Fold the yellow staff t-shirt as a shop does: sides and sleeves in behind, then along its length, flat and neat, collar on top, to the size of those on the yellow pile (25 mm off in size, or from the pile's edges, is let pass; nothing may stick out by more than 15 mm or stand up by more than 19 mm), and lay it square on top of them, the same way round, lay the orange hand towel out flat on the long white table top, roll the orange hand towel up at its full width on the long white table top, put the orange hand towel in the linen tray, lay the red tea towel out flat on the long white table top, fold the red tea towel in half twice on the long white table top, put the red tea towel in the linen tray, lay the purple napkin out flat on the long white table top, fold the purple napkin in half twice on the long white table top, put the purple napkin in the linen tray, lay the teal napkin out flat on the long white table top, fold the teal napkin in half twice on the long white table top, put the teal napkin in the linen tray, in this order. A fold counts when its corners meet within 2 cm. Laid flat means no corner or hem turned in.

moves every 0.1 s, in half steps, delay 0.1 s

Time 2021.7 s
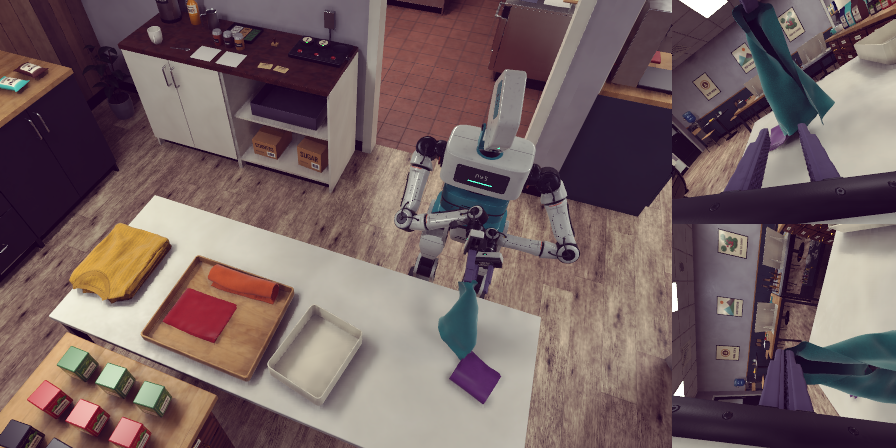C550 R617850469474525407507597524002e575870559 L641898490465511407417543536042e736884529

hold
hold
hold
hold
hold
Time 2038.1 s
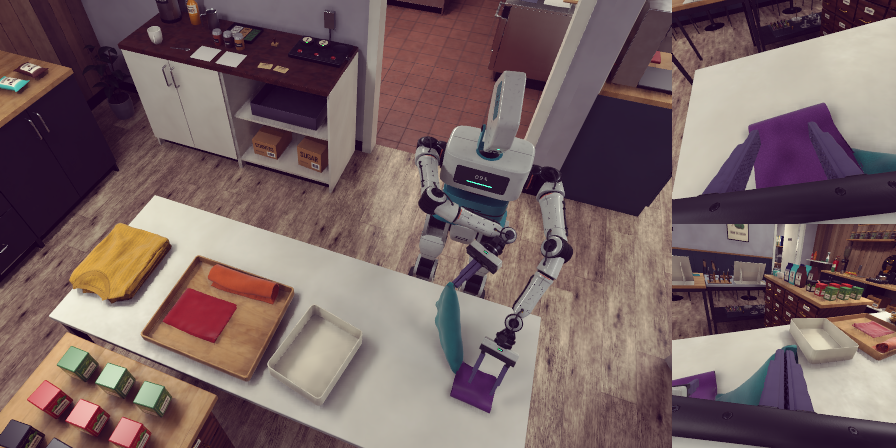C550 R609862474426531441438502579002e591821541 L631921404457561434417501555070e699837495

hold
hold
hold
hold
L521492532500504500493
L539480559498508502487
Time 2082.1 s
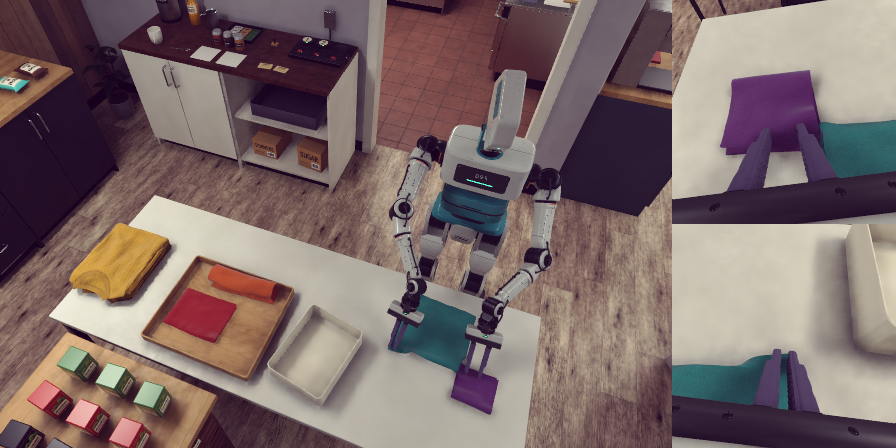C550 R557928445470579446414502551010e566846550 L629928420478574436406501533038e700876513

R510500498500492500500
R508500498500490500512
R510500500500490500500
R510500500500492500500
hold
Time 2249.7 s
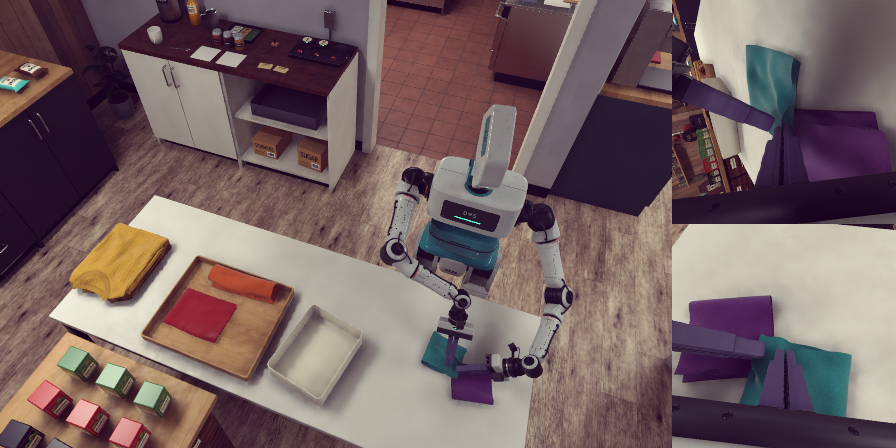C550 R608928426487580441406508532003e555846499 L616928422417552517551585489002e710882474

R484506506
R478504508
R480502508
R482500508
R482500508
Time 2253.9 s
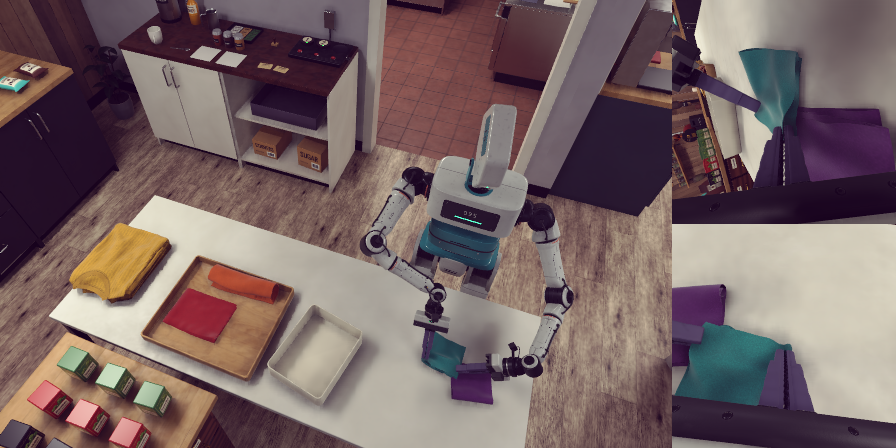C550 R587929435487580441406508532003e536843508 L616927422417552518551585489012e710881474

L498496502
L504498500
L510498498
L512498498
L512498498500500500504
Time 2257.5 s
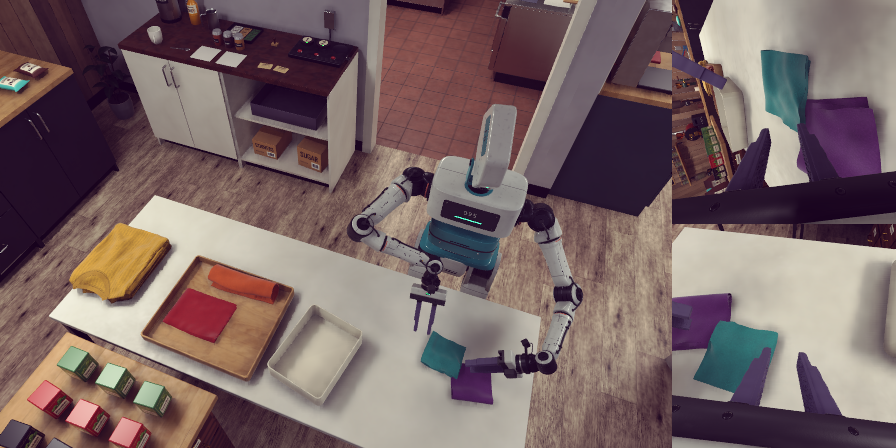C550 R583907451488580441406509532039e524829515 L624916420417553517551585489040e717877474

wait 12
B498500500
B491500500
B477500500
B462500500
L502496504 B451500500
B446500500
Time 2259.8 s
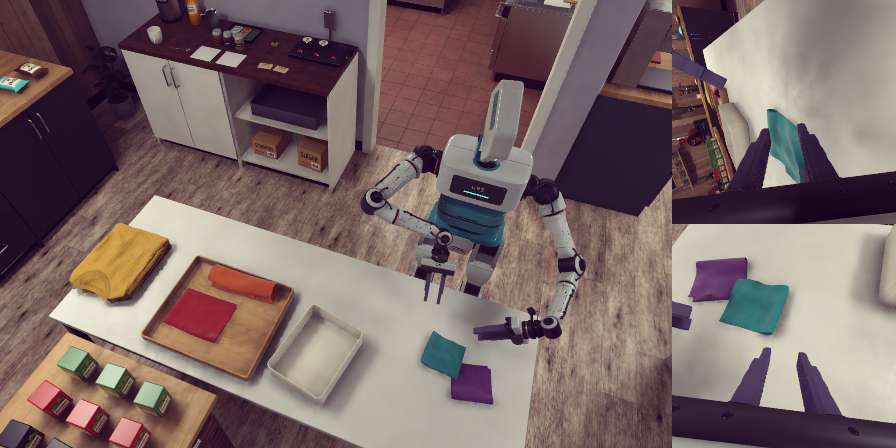C550 R597907485487580441406509532039e538829550 L639915455417552517551585489040e732877509

hold
R502508476502498500505 L498506476488502490505 B500500500
R507512458502494502503 L495506458474504482503
R509514454502492504500 L495504452470504479500
R509516452502492502505 L497508450470504479505
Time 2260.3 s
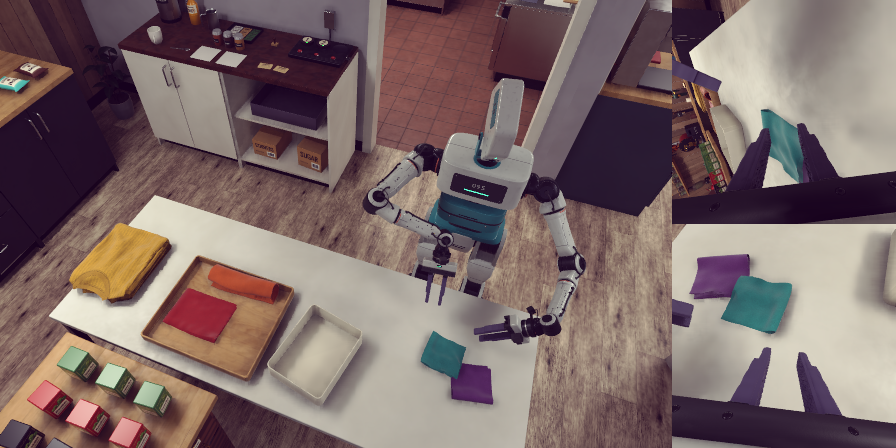C550 R599909480488580442405507529039e541830547 L638916449422561512558578478040e729874505

R507514450502494502500 L497508446470504479500
R509512452502494502504e524500482 L497506448470504479500
R509512452502492502500e524498482 L497506450470504479504
R507514452502492502506e526502482 L497506450470504479504
R507514452502492502500 L497504448470502479500
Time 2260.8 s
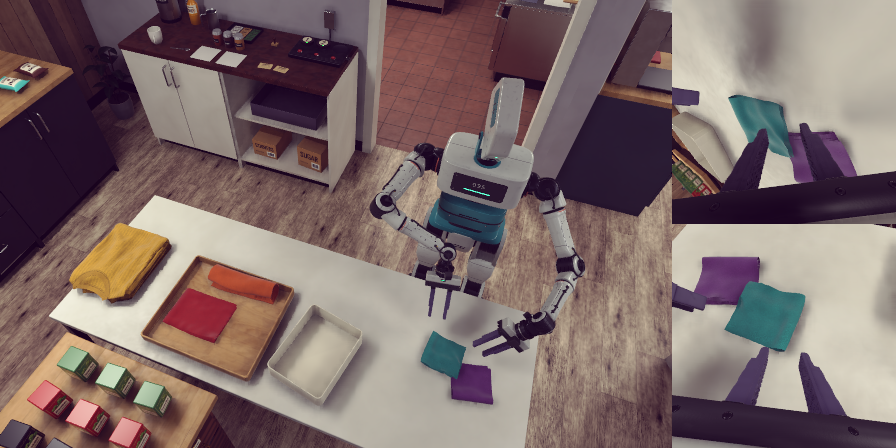C550 R601913467490582443403504523048e548831542 L637918435436577495570555455049e724870499

R507512452502494502500 L497502446470502481500
R507514454502494502500 L495504448470504481500
R509514454502492502504 L495504448470504479503
R509512452502492502500 L497502448470504479500
R509512452502494502500 L497500448470504479500
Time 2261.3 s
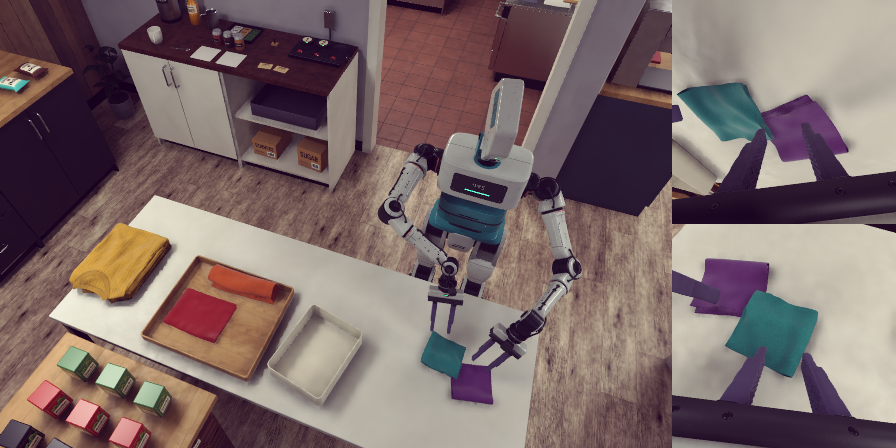C550 R603917453492583445401502516052e557834537 L636919421452583473576526441052e717866495

R509514452502494502500 L497500448470504479500
R507516456502494502500e540510485 L497502450472502480500
R506518472500496502500 L497508468482502488500
R504520488498498500505 L498516488494500496505
R500524494 L498522496
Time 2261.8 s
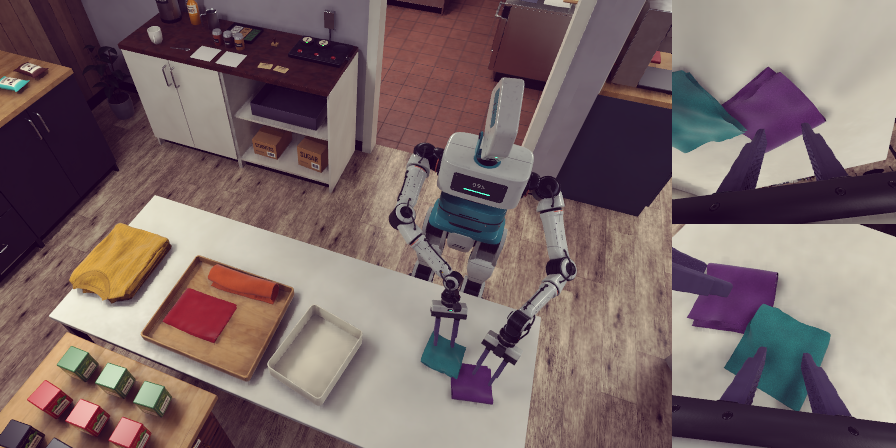C550 R605921443493584446401500512052e565838534 L635920409463582456576500436052e711865493

R498524494500500500500 L496524496
R500524496 L498524494
R500522496500500500497 L498522494500500500497
R500522496 L496522496
R500522496 L496520496e494498496
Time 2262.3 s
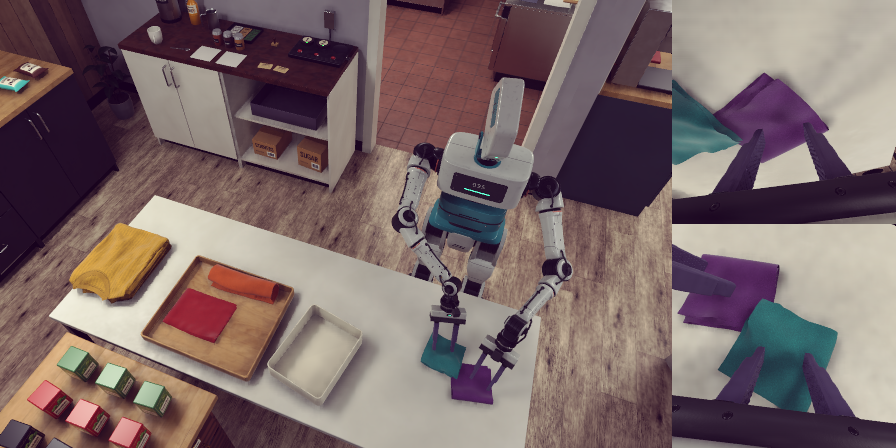C550 R605928442494584446401500512057e568842534 L634926408464582456577500436057e708866493

R498514498 L498512496500500500507e500494494
R498506500500500500497
hold
hold
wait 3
R500504504 L500502504
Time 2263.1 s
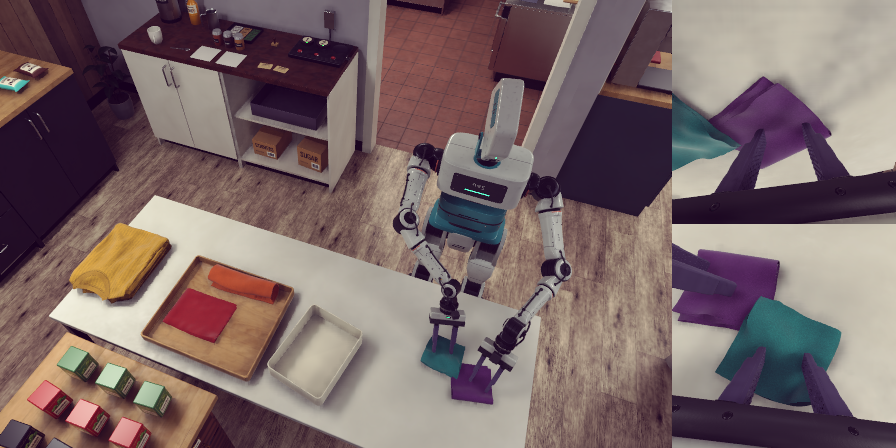C550 R605930441494584446401500511054e569843534 L634928407464582456577500436054e708865493

R500504510 L500502508
R502504518504500500500 L502500514502502500500
R502504526e488488502 L502500520502504500500
R505504532506500500500 L504500526502504498500
R507504540508500498500 L505502534502506498500
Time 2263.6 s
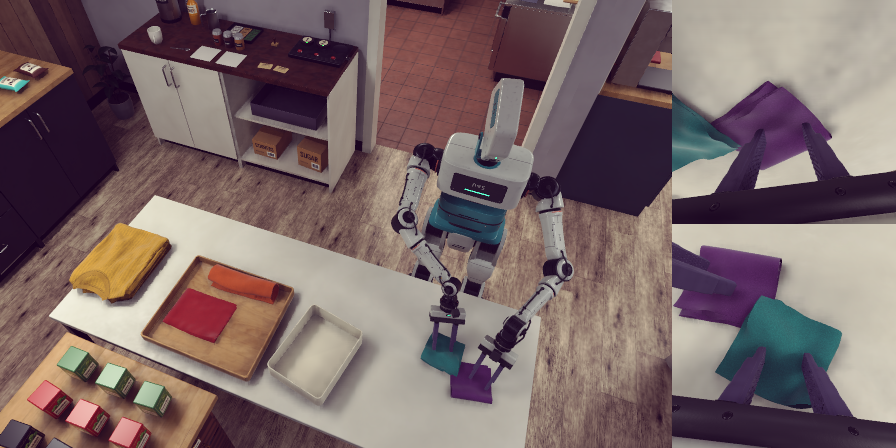C550 R605930445493584447401499511054e566841535 L634928411463583458576500434054e711866494

R507504546508500498500 L505502538504506498500
R507504550508500498500 L505502542504506498500
R509504554510500498500 L507502548504508496500
R511504560510500500500e482488506 L507502552504508496500
R511504562510502500500e482488506 L507502554504508496500
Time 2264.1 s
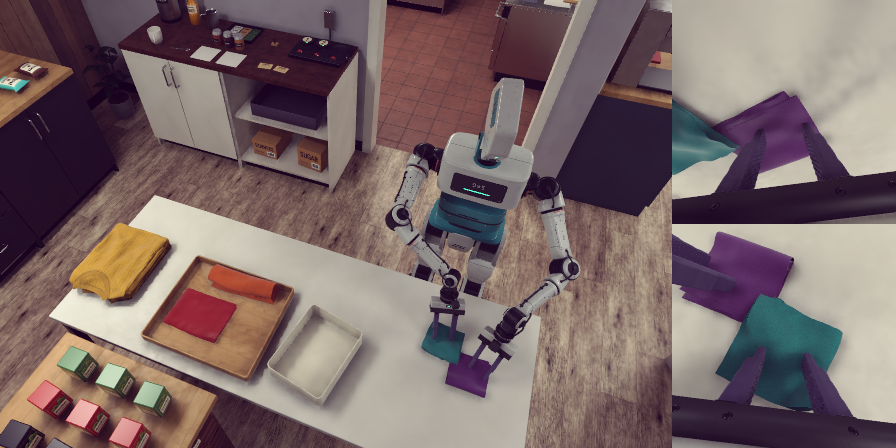C550 R607930458495588453401500511054e560839537 L636928423463585462571500430054e719867496

R511504564510502498500e480492506 L505502556506508496500
R509504568512500498500e480492508 L505502556506508496500
R509504568512500498500 L507502556504510496500
R511504568512500498500 L507502558504510496500
R513504568512500500500 L507502558506508496500
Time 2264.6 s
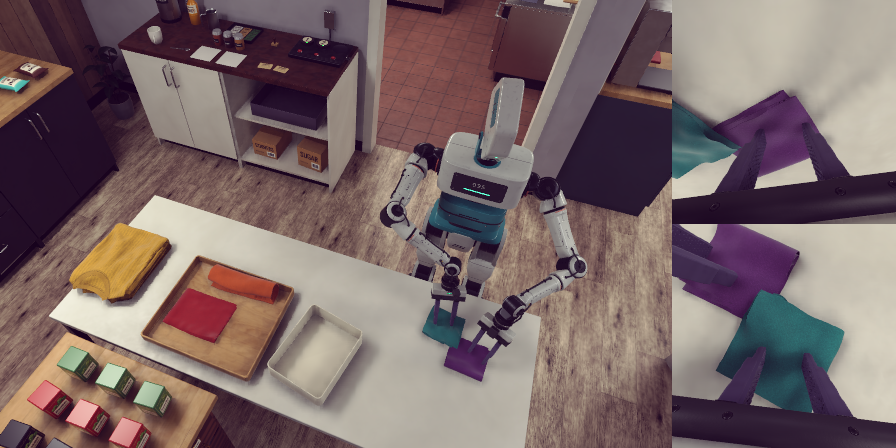C550 R610930475496592460401500511054e555837539 L638928438463587468565500424054e727868499

R511504566512500500500 L507502558506508494500
R511504564512500498500e488494504 L507502558504506494500
R511504564510500498500 L507502558504502496500
R509504560510500500500 L509502554504500496500
R507504556510500500500 L509502552504500496500
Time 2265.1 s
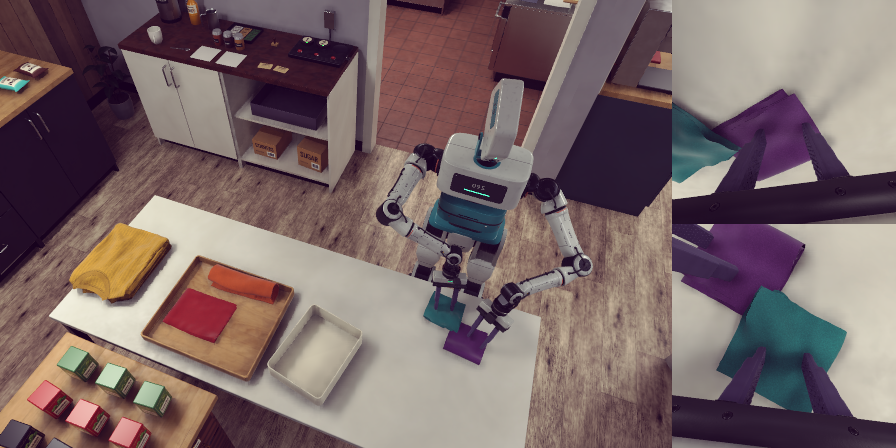C550 R614930492496595468401500511054e552837540 L640928454466590473562500421054e732869501

R507504554510502498500 L509502550504500496500
R507504548508502498500 L509504544504502496500
R509504542508500500500 L507502538
R507504534508500500500e500496500 L507502532502500498500
R505502530 L506502524502500498500
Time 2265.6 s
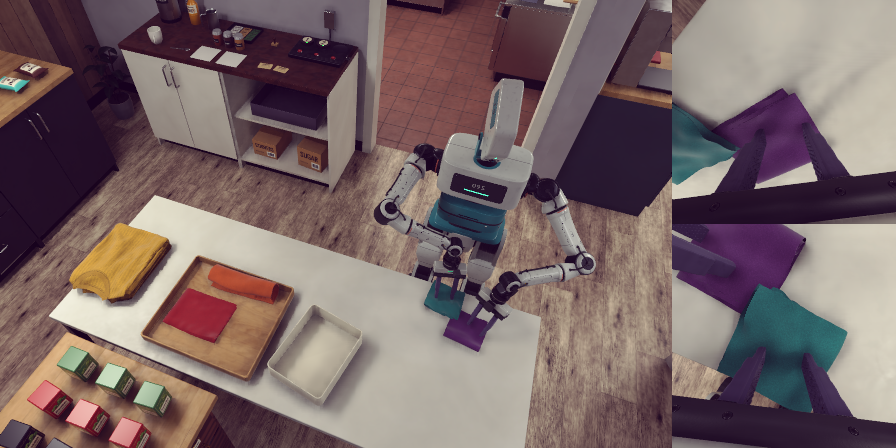C550 R616931505497597475401499511054e551837541 L642929466468591475561500421054e735869503

R502502520504500498500 L504502516502500498500
R502502512 L502502510
R500502506 L500502506
hold
R500502502
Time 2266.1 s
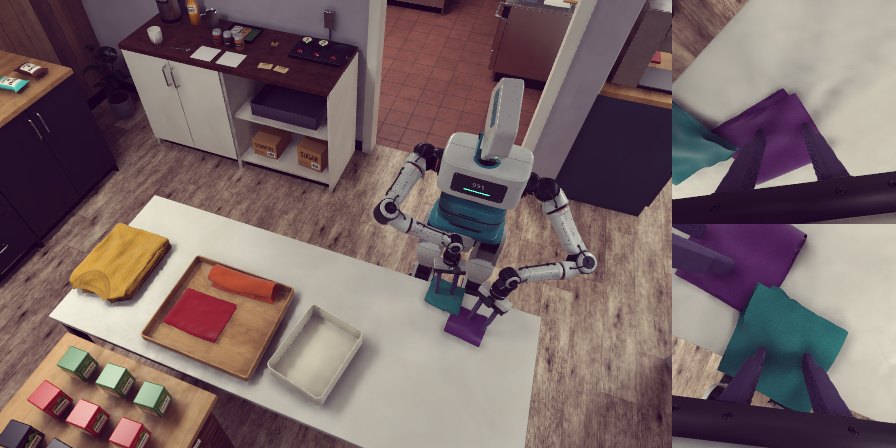C550 R616931508497597477401500511054e550837542 L643929469469592476562500421054e736869504

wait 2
R500502500
hold
L500504500
L500506500
R498502504 L502506504
R496502510 L502506508
R496502512 L502506510
R496502512 L504508512
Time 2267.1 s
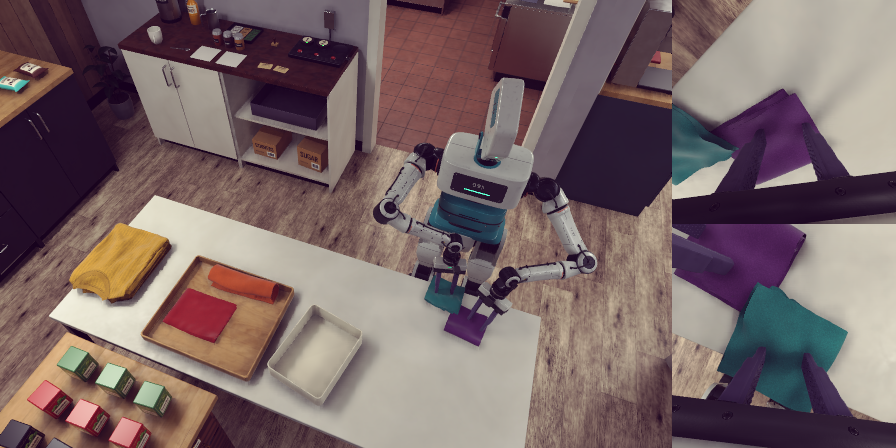C550 R616931510497597477401500511054e549837542 L643929470469592476562500421054e737869504

R496502510 L506506510
R494502510 L506506510e502508506
R494502512 L504506510
R494502510 L504506510
R496504506 L504506506
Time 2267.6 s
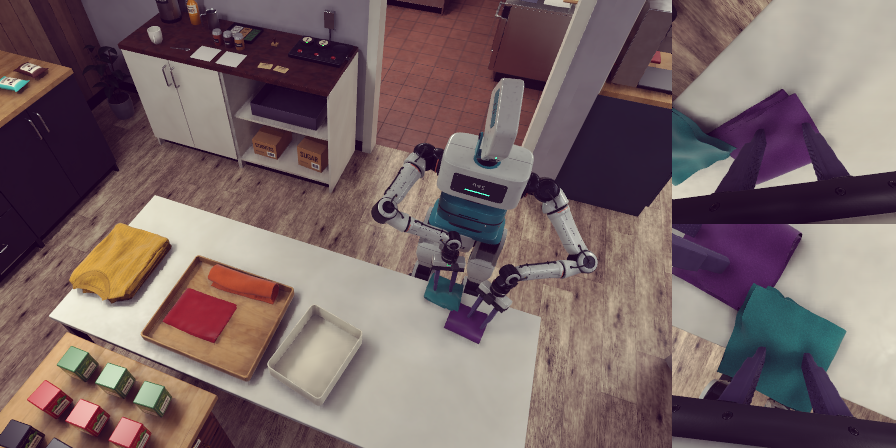C550 R615930513498597477401500511054e548837543 L644929473468592476562500421054e738870505

hold
hold
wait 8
R496482504496500500504
R492464506492500502507
R492454502490500502500e488470504
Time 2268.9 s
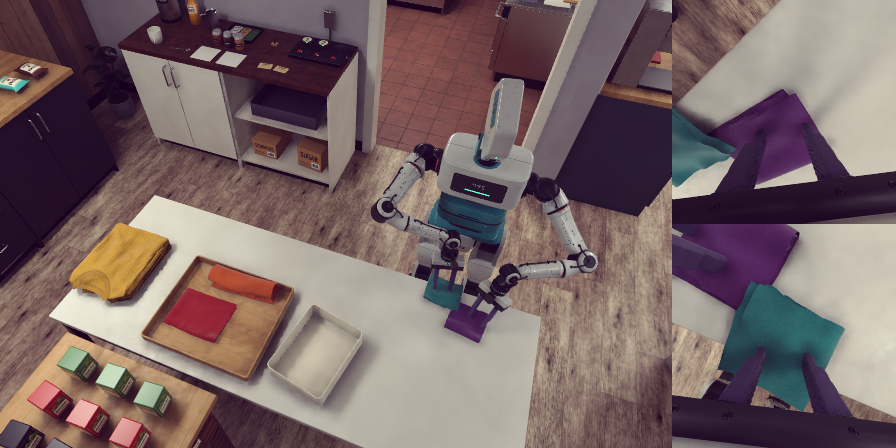C550 R614928514497597475401500511054e546836544 L644929473469592476562500421054e738870505

R492454502490500500510e488468506
R492456504490500500500
R492458504490498502500
R490476504488488508500
R486494506488476514500
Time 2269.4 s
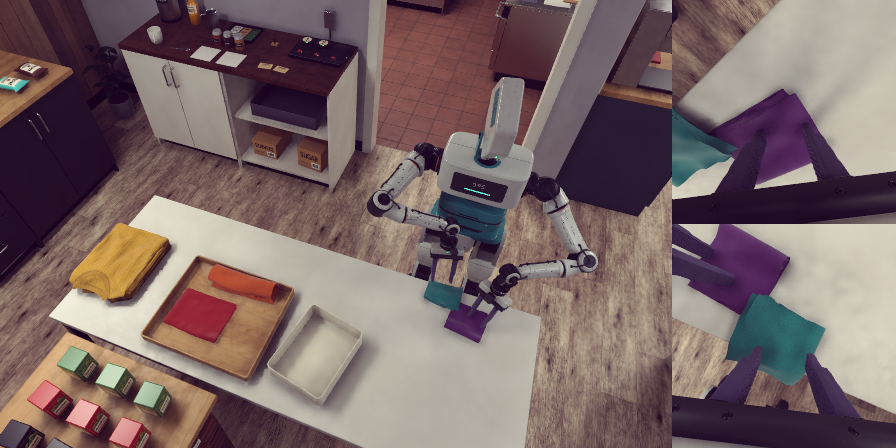C550 R612916515496594465400499509064e543829546 L644929473469592476562500421054e738869506

R486502508490470518500
R486504508490468518504
R486504508488468518500e506486494
R484502508488470518500
R484502508490470518500
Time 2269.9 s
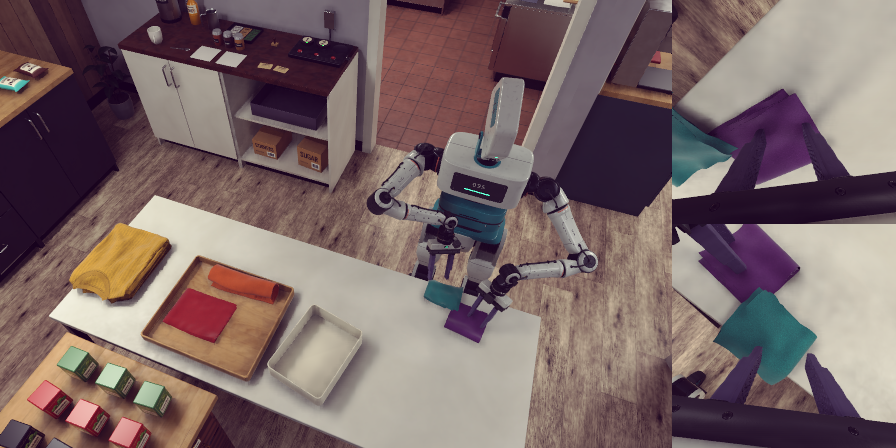C550 R608917518493588454403482482067e544826545 L644929473468592476562500421054e738870505

R486502508490470518500
R486502508490470518500
R488502506490468518500
R488504506488468518500e490510508 Le498502502
R488504508488470516503e474532520
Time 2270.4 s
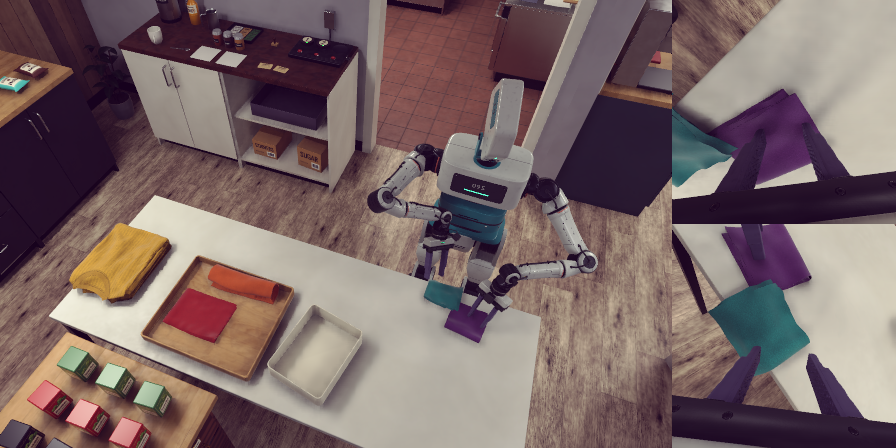C550 R604917519494582443417464457068e544825545 L644929474469592476562500421054e738870505

R486502508490470516500e467538531
R486502508490470518500e467536533 Le498498500
R488502508488470518500e467534537
R488504510488470516497e467532543
R488506510488470516500e463530547
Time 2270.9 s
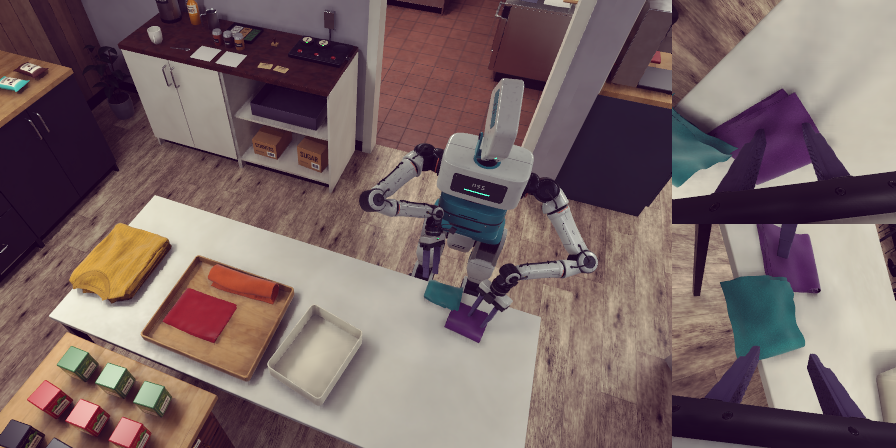C550 R601918522499575434440446441071e534835555 L644929474469592476562500421054e738869506

R490502506488468516500e463524553 L502506500
R490504506488468518508e463520557
R488504508488470518500e463516561
R488502510490470516500e463510567
R490500510490470516500e463508573
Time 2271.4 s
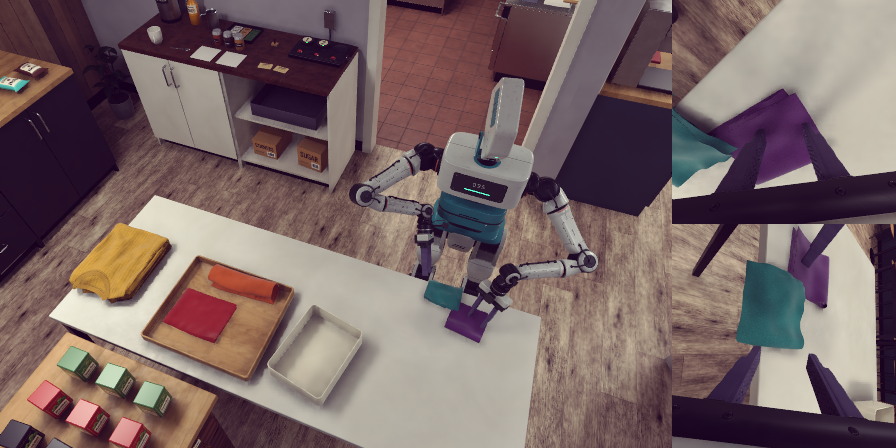C550 R597919524507568427470432434068e524840571 L644929474469592476562500421054e738869506

R490500510488468516500e469506575
R490502512488468516500e473502576
R490502510488470516500e475500578
R490504510490470518500e479496580
R490504510490468518505e485494580
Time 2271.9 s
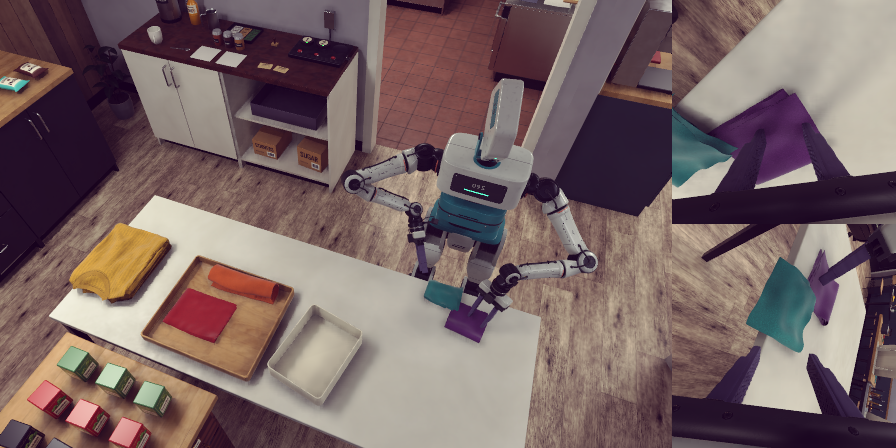C550 R595919527519562424501423437069e517840592 L644929474469592476562500421054e738870506

R490504510488470514500e491496574
R496516504484482506500e499520556
R502526500480494496500e507542538
R506530498478500492497e512550526
R506528496478502492500e514552518
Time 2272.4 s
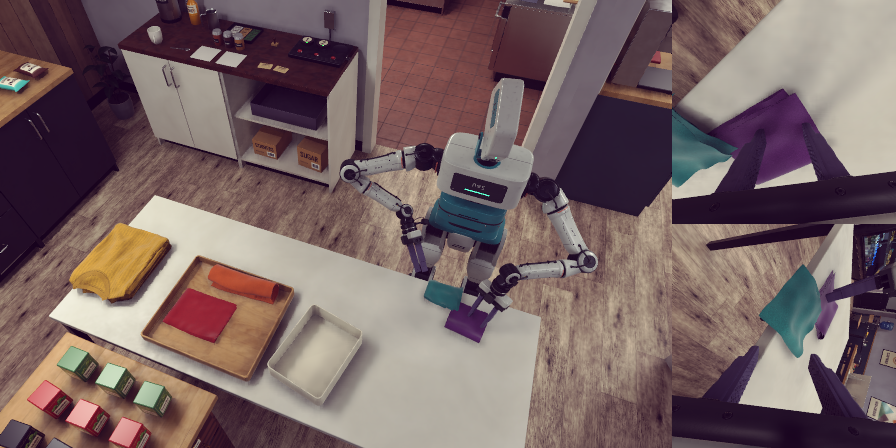C550 R594923529528552419517415451074e517847606 L644929474469592476562500421054e738870506

R506528496478500492500e516550512
R506526498480500492507e516544504
R504516500
R502504500496500498500
R500500498
